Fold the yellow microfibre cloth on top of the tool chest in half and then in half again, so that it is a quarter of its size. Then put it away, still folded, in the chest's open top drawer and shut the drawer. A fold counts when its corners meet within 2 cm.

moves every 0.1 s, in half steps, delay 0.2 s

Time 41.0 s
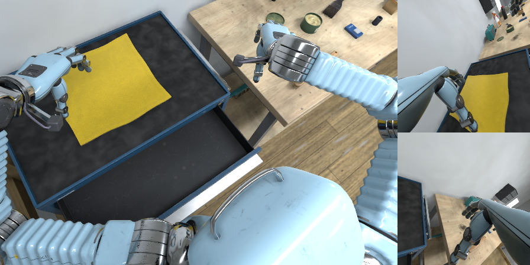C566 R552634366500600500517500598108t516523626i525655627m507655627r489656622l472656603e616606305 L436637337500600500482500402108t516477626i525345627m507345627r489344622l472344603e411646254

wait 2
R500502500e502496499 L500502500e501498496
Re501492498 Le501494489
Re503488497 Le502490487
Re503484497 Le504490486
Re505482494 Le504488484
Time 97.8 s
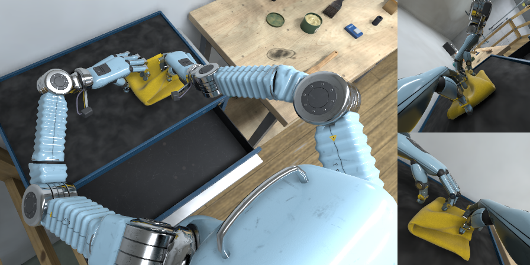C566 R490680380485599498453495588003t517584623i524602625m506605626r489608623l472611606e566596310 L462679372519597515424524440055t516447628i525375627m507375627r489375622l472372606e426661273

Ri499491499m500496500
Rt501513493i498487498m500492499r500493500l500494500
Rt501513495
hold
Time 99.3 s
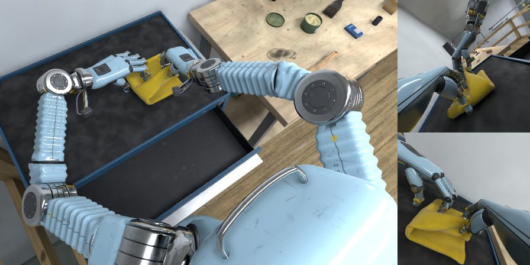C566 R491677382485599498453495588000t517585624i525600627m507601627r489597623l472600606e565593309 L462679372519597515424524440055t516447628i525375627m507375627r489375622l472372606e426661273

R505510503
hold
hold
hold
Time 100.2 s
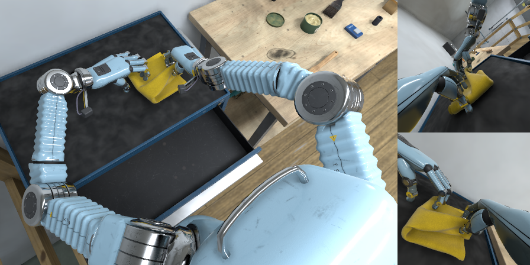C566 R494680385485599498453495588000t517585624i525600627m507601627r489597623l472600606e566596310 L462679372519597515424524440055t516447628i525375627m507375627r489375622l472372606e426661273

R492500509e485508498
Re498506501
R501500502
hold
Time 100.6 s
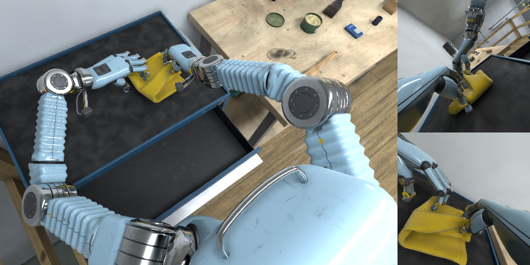C566 R492681387485599498453495588000t517585624i525600627m507601627r489597623l472600606e561598309 L462679372519597515424524440055t516447628i525375627m507375627r489375622l472372606e426661273

R500500500
hold
R501498498
R506496492
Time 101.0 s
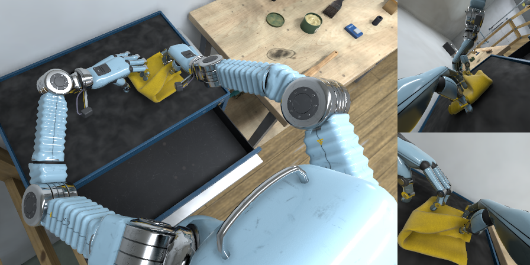C566 R492681388485599498453495588000t517585624i525600627m507601627r489597623l472600606e561598309 L462679372519597515424524440055t516447628i525375627m507375627r489375622l472372606e426661273

R510494486
R514494483
R513496481
R511498482t501507497i499493498m499497499r500503500l500502500
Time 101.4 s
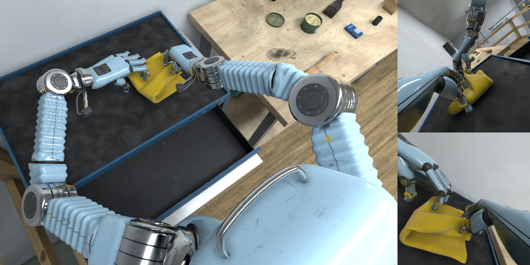C566 R493680386485599498453495588000t517585624i525600627m507601627r489597623l472600606e565598310 L462679372519597515424524440055t516447628i525375627m507375627r489375622l472372606e426661273

R510500484t500496502i500503500m500504500r500510500l500509500
R509500483t500478504i500518501m500516501r500516501l500517502
R511498480t500481503i500510500m500509500r500511500l501511500
R513498479t500481502i500518500m500517500r500517499l501516499
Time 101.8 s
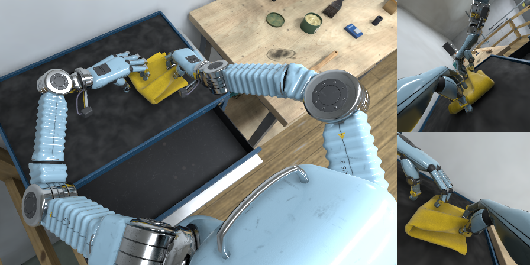C566 R495679382485599498453494588004t516582625i525602627m506603627r489603623l472606607e571597311 L462679372519597515424524440055t516447628i525375627m507375627r489375622l472372606e426661273

R511494482t499490501i500503500m500503500r500505499l500504498
R507484488t499488501i500512500m500513500r500514499l500511499
R503472495t500490500i500513500m500513500r500514500l500512500
R502462499t501489498
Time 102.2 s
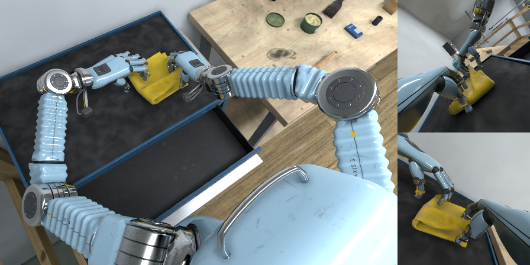C566 R498678378485599498453494588044t516558630i525619628m507618628r489618623l472621606e577596312 L462679372519597515424524440055t516447628i525375627m507375627r489375622l472372606e426661273

R507456502l500507500
R521450513497500503500l500504499
R532450524492502507500
R541466531485506513500
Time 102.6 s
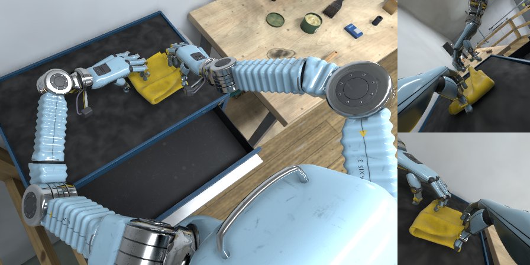C566 R499670378485599498453495588069t516546628i525632628m507631628r489632623l472634607e577589310 L462679372519597515424524440055t516447628i525375627m507375627r489375622l472372606e426661273

R545480537481508520500
R549486544480508523500e461488489
R554486546480510523500
R555490544480510523500e510528514
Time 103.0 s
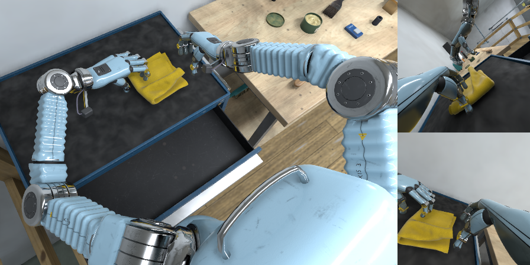C566 R507663385472595487457500590070t516546628i525632627m507632628r489633623l472636606e572580306 L462679372519597515424524440055t516447628i525375627m507375627r489375622l472372606e426661273

R556492546480508523500e534544521
R558494547479508521500e541554523
R555494544479510521500e541560523
R547496536482508518500e532560515
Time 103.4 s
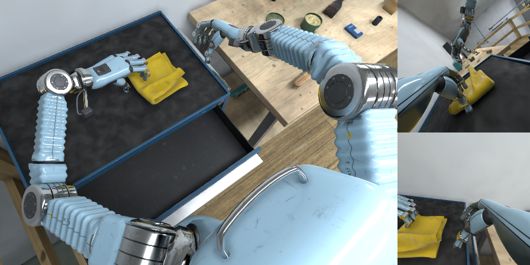C566 R519660395455586474462508592070t516546628i525632627m507632628r489633623l472636606e573585308 L462679372519597515424524440055t516447628i525375627m507375627r489375622l472372606e426661273

R538496528486506515500e520556511
R527498519491506511500e513542509 Le499498498
R519496513494504508500
R511498507
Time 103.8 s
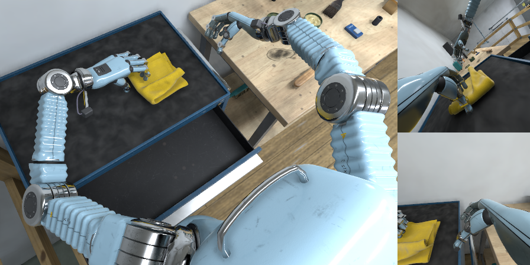C566 R528659402444575466465516592070t516546628i525632627m507632628r489633623l472636606e580599312 L462679372519597515424524440055t516447628i525375627m507375627r489375622l472372606e426661273

hold
hold
hold
hold
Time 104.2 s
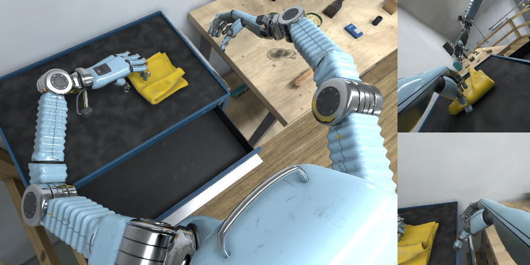C566 R530659404442573465466517592070t516546628i525632627m507632628r489633623l472636606e580604313 L462679372519597515424524440055t516447628i525375627m507375627r489375622l472372606e426660273

hold
L504490513t500488499i500512500m500512500r500512500l500512500
L511482528499500502500
L521474542495500506500t500496500i500501500m500501500r500505500l500505500
L530474551496500507500t500494500i500503500m500501500r500503500l500503500
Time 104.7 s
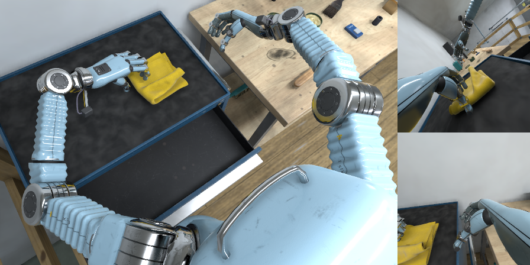C566 R529659403442573465466516593070t516546628i525632627m507632628r489633623l472636606e580604313 L463678373519597515424524440050t516444628i525378627m507378627r489378623l472375607e426660275

L540480555496500507500t500497499i500504500m500503500
R499500498 L548492554494500508500t500493499i500507499
L554498553494500508500t500499499i500502500
L555500550496500507500
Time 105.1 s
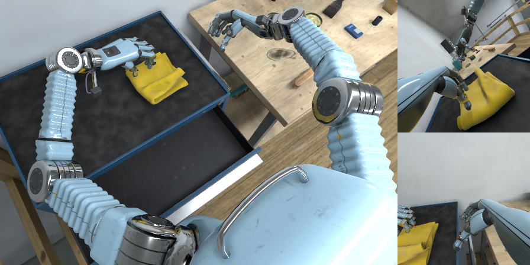C566 R530659404442573466466516593070t516546628i525632627m507632628r489633623l472636606e580603313 L469673383514598511422518440032t516434627i525386627m507385627r489386622l472384606e430655287

L553504551498498507500t500502500
L550512547498498507500
L535520531
L517528516501500502500
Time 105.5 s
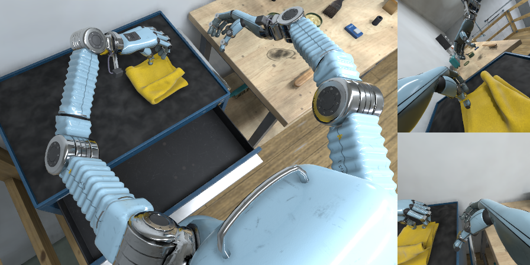C566 R529659403442573466466516593070t516546628i525632627m507632628r489633623l472636606e580603313 L480674395509599507422511439028t516433626i525388627m507388627r489387623l472384606e438651300

L507526504
R501498498 L504518501
L502510499
R502498499
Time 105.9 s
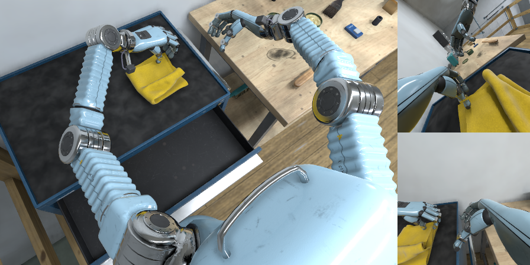C566 R529659403442573466466516593070t516546628i525632627m507632628r489633623l472636606e580603313 L485679400507600505421509439029t516434626i525388627m507388627r489387623l472384606e443651305

R500500500
hold
hold
L501502498
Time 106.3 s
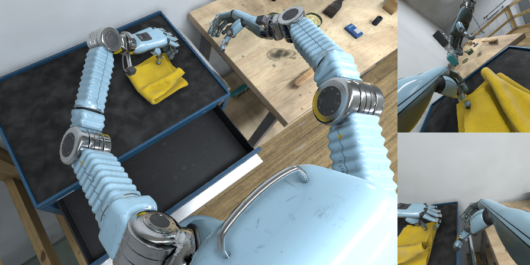C566 R529659403441573465466516593070t516546628i525632627m507632628r489633623l472636606e580603313 L485680400507600506421509439029t516434626i525388627m507388627r489387623l472384606e444652304

L499506498t500497502i500504500m500504500r500504500l500504500
L498504499t500497500i500502500m500501500r500506500l500506500
L497500497t500491498i500506499m500503499r500507500l500507500
L496500495t500497500i500505500m500505500r500504500l500504500
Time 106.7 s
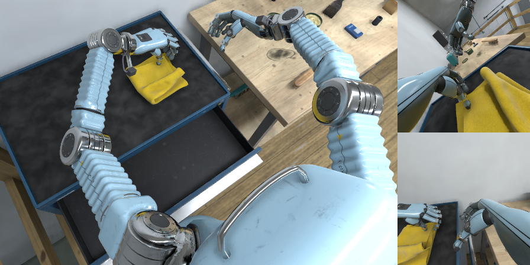C566 R529659403442573465466516593070t516546628i525632627m507632628r489633623l472636606e580603313 L485681400507600506421509439027t516433627i525389627m507389627r489388623l472385606e444652304

L494500494t500497499i500505500r500505500l500505500
L494498494i500504500m500505500
L496498493i500505500m500505500r500505500l500505500
L496498495t500500499i500505500m500505500r500505500l500505500
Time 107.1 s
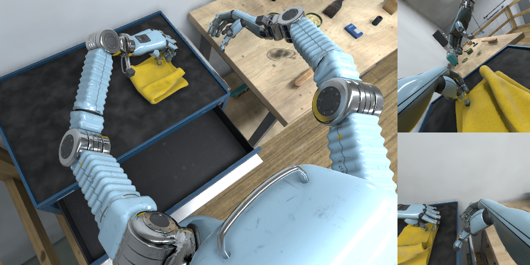C566 R529659403442573465466516593070t516546628i525632627m507632628r489633623l472636606e580603313 L484681399507600506421509439016t516427627i525395627m507394627r489395623l472393606e443653303

L494498495t500499500i500505500m500505500r500505500l500506500
Lt500496500i500505500m500505500r500505500l500506500
L497500497t500495500i500505500m500505500r500505500l500506500
Lt500495499i500505500m500505500r500505500l500506500
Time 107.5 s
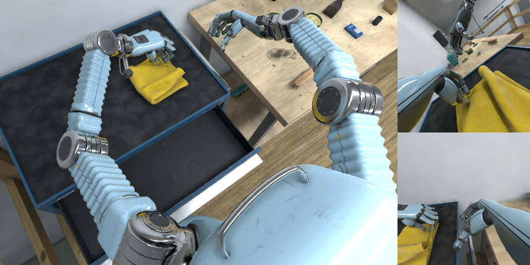C566 R529659403441573465466516593070t516546628i525632627m507632628r489633623l472636606e580603313 L483681398507600506421509439008t516426626i525401627m507400627r489401623l472399606e442653302

Lt500497500i500505500m500505500r500505500
Lt500499500i500505500m500505500
Li500501500m500506500
Lt501488496i498506498m500504498
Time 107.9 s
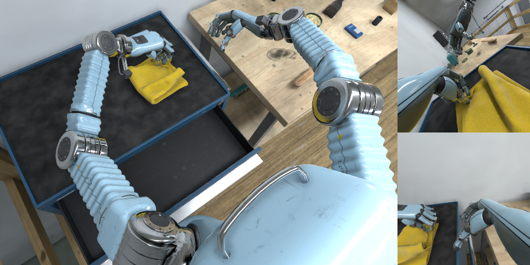C566 R529659403442573465466516593070t516546628i525632627m507632628r489633623l472636606e580603313 L482681397507600506421509439001t516422627i525406628m507405628r489408623l472407607e442653302

Lt501479492i497511496m499506497
Lt502473488i496515494m499508496
hold
Li496516494
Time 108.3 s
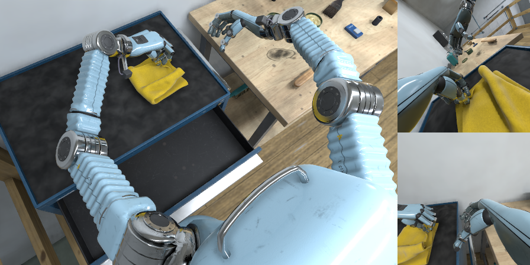C566 R529659403442573465466516593070t516546628i525632627m507632628r489633623l472636606e580603313 L482681397507600506421509439000t516422627i525407628m507406628r489409623l472407607e442653302

hold
Li499517494
hold
hold
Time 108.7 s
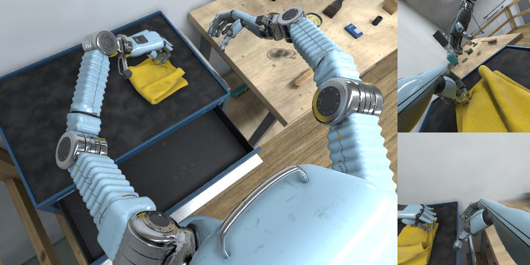C566 R529659403442573465466516593070t516546628i525632627m507632628r489633623l472636606e580603313 L482681397507600506421509439000t514421626i520406627m507406628r489409623l472407607e442653302

hold
L500492500
L501484502
L499482509
L494486514
L494492521
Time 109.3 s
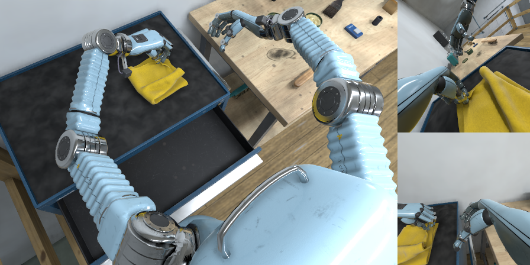C566 R529659403442573465466516593070t516546628i525632627m507632628r489633623l472636606e580603313 L482679398507600506421509439000t514421626i520406627m506406628r489410623l472407607e442652303

L494500523
L495502518
L497504511
L499504504
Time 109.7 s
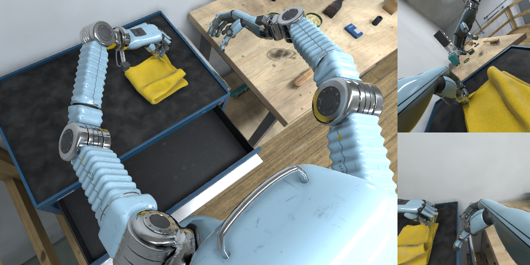C566 R529659403442573466466516593070t516546628i525632627m507632628r489633623l472636606e580603313 L481678402507600506421509439000t514421626i520406627m506406628r489410623l472407607e444649307

hold
hold
hold
hold
L505500503t504478490i502515495m500508497r500499500l500499500
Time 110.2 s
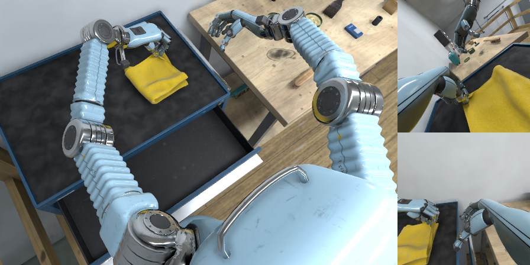C566 R529659403442573465466516593070t516546628i525632627m507632628r489633623l472636606e580603313 L481679404507600506421509439000t514421626i520406627m506406628r489410623l472407607e446649308

L508502506t503487495i503509497m500502498r500495500l500494500
L511500507497498503500t502500500i502488500m500488499r500481500l500481500
L508496506495498506500t500504500i500492500m499493499r500490500l500490500
L507494504494498506500t500511502i500480500m499482500r500488500l501485499
L504492501494496508500t500518501i500482500m500484500r500487500l501486499
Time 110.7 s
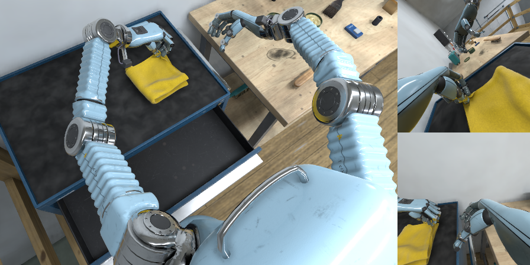C566 R529659403442573465466516593070t516546628i525632627m507632628r489633623l472636606e580603313 L482679405506600505422508438001t516421626i525404627m507403627r489402623l472399607e447648309

L505494496494496508500t500512501i500487500
L508496491495498506500t500510500m500495500r500492499
L506498494497500503500t500503500m500499500
Lt500499498r500499500
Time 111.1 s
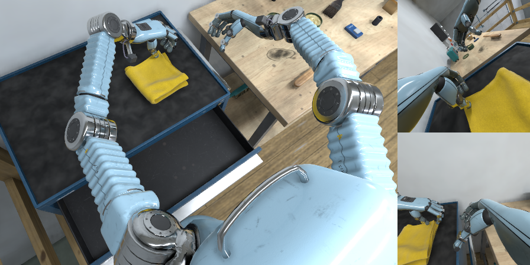C566 R529659403442573465466516593070t516546628i525632627m507632628r489633623l472636606e580603313 L483678405500600500423500436036t516435628i525383627m506383627r489385623l473381606e448646311

Lt500498498
Lt500500499
L499500498
L499510498
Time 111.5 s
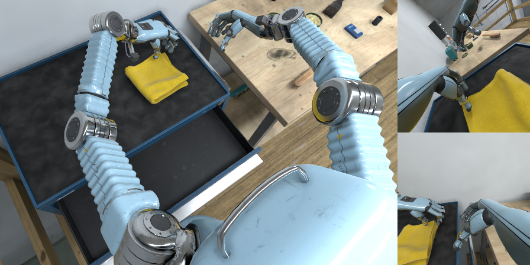C566 R529659404442573465466516593070t516546628i525632627m507632628r489633623l472636606e580603313 L483678404499600499423498436039t516438627i525383627m506382627r489382622l473379606e448645311

L499518496
L499518496
L498510499t500496499i500504500m500504500r500504500l500504500
L497506497t500495500m500502500r500506500l500506500
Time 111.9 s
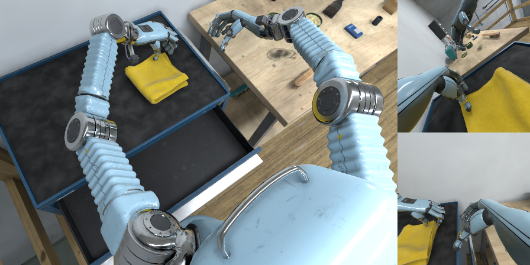C566 R529659403442573465466516593070t516546628i525632627m507632628r489633623l472636606e580603313 L483680404499600499423498436040t516439627i525383627m506382627r489382623l473379606e448646311

L496502495t500496499i500504500m500504500r500504500l500504500
L494500494t500496500i500505500m500505500r500505500l500505500
L494498494t500496501i500505500r500505500l500505500
L494498494t500495500i500505500m500505500r500505500l500505500
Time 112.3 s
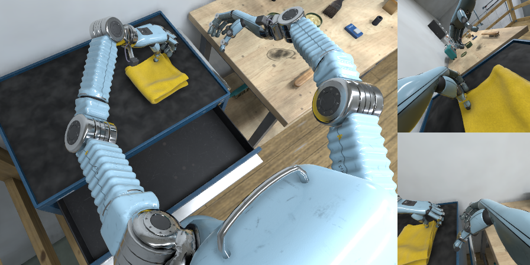C566 R529659403442573465466516593070t516546628i525632627m507632628r489633623l472636606e580603313 L483682403499600499423498436032t516435627i525386627m506385627r489387623l473384606e447647310

L494496494t500495499i500505500m500510500r500505500l500505500
L493496492t500496499i500505500m500505500r500505500l500505500
L493498492i500505500m500505500r500505500l500505500
L494498494i500505500m500505500r500505500l500505500
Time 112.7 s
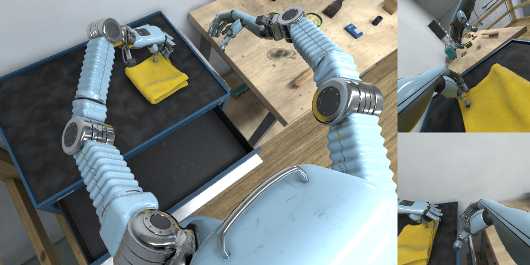C566 R529659403442573465466516593070t516546628i525632627m507632628r489633623l472636606e580603313 L481681402499600499423498436020t516429627i525393628m506393627r489393623l473390606e446647309

L494498495i500505500r500505500l500505500
L497498497t500495499i500505500m500505500r500505500l500505500
L499498496t500495500i500505500m500505500r500505500l500505500
Li500506500m500505500r500505500l500505500
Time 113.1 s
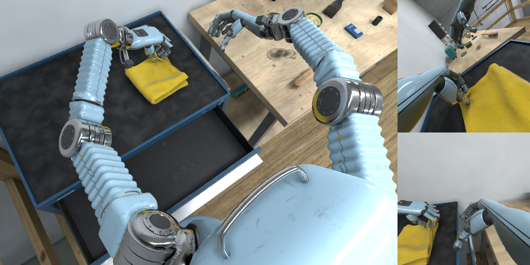C566 R529659403441573465466516593070t516546628i525632627m507632628r489633623l472636606e580603313 L480681401499600499423498436010t516426626i525399628m506400627r489399623l473397606e444648308

Lt500501500i500506500m500505500r500505500l500504500
Lt500499500i500506500m500505500r500505500l500504500
Lt500494498i499506499m500505499r500504500l500504500
Lt500494498m500505499
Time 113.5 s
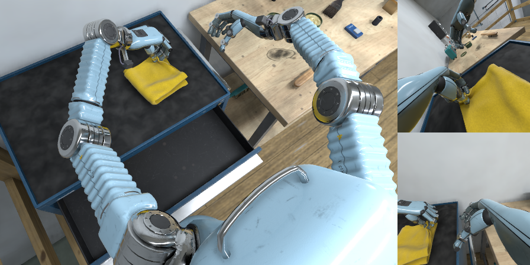C566 R529659403442573465466516593070t516546628i525632627m507632628r489633623l472636606e580603313 L479681401499600499423498436001t516423627i525405628m506405628r489406623l473403606e444648307

Lt501489496i498507497m500504498l500502500
Lt502480493i497511496m499506498
Lt503474489i496515494m499508497
hold
